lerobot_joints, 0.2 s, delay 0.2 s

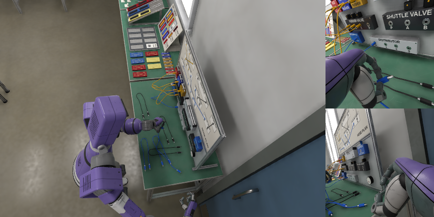R joints 59 46 -80 37 1 76 102, 475 -264 120, -10 86 -50, 80 37 47, 12, tips 18 28 106, 18 66 108, 6 43 74, -10 40 66. L joints 7 15 -9 122 -16 -85 70, 416 246 95, 26 -13 -96, -60 -80 -6, 0, tips 18 -35 106, 22 -55 108, 7 -45 63, -10 -43 56. Torso joints 525. Base. Camera 167 -446 1576, 17 50 -85, 98 -19 8
{"right_j1.pos": 58.7, "right_j2.pos": 46.4, "right_j3.pos": -79.6, "right_j4.pos": 37.1, "right_j5.pos": 0.9, "right_j6.pos": 76.3, "right_j7.pos": 102.4, "right_grip.pos": 12, "right_thumb_x.pos": 17.6, "right_thumb_y.pos": 28.0, "right_thumb_z.pos": 106.1, "right_index_x.pos": 17.7, "right_index_y.pos": 66.2, "right_index_z.pos": 107.8, "right_middle_x.pos": 6.5, "right_middle_y.pos": 43.3, "right_middle_z.pos": 73.8, "right_ring_x.pos": -10.0, "right_ring_y.pos": 39.9, "right_ring_z.pos": 66.1, "left_j1.pos": 7.4, "left_j2.pos": 15.1, "left_j3.pos": -9.2, "left_j4.pos": 121.8, "left_j5.pos": -16.3, "left_j6.pos": -85.2, "left_j7.pos": 69.6, "left_grip.pos": 0, "left_thumb_x.pos": 17.8, "left_thumb_y.pos": -34.7, "left_thumb_z.pos": 106.4, "left_index_x.pos": 22.1, "left_index_y.pos": -55.3, "left_index_z.pos": 108.1, "left_middle_x.pos": 6.8, "left_middle_y.pos": -45.0, "left_middle_z.pos": 63.0, "left_ring_x.pos": -9.8, "left_ring_y.pos": -42.9, "left_ring_z.pos": 55.8, "t1.pos": 525.2, "forward.pos": 0.0, "left.pos": 0.0, "turn_left.pos": 0.0}

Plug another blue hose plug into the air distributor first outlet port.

{"right_j1.pos": 58.7, "right_j2.pos": 46.3, "right_j3.pos": -79.6, "right_j4.pos": 37.0, "right_j5.pos": 0.9, "right_j6.pos": 76.4, "right_j7.pos": 102.5, "right_grip.pos": 12, "right_thumb_x.pos": 17.6, "right_thumb_y.pos": 27.9, "right_thumb_z.pos": 106.1, "right_index_x.pos": 17.7, "right_index_y.pos": 66.2, "right_index_z.pos": 107.8, "right_middle_x.pos": 6.5, "right_middle_y.pos": 43.2, "right_middle_z.pos": 73.2, "right_ring_x.pos": -10.0, "right_ring_y.pos": 39.8, "right_ring_z.pos": 65.5, "left_j1.pos": 13.2, "left_j2.pos": 12.1, "left_j3.pos": -3.4, "left_j4.pos": 111.7, "left_j5.pos": -21.5, "left_j6.pos": -86.0, "left_j7.pos": 76.5, "left_grip.pos": 0, "left_thumb_x.pos": 19.3, "left_thumb_y.pos": -45.7, "left_thumb_z.pos": 101.6, "left_index_x.pos": 20.5, "left_index_y.pos": -45.3, "left_index_z.pos": 100.9, "left_middle_x.pos": 6.8, "left_middle_y.pos": -45.2, "left_middle_z.pos": 63.8, "left_ring_x.pos": -9.8, "left_ring_y.pos": -43.0, "left_ring_z.pos": 55.8, "t1.pos": 525.2, "forward.pos": 0.0, "left.pos": 0.1, "turn_left.pos": 0.0}
